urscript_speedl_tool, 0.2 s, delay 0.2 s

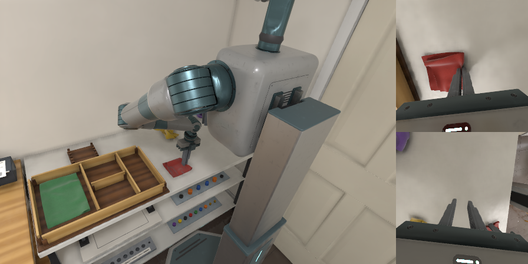R 138 747 1223, 3 97 -26, 29 -25 -92, 34. L 27 851 932, -7 100 -5, 79 9 60, 4. Base. Camera 855, 7 56 83, 99 -12 0

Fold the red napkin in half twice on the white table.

speedl(in_tool([0.000, 0.000, 0.000, 0.00, 0.00, 0.00]), a=5) # right
rq_move(188) # right
speedl(in_tool([-0.003, -0.009, -0.042, 0.16, -0.01, 0.00]), a=5) # left
rq_move(244) # left
set_base([0.000, 0.000, 0.00])
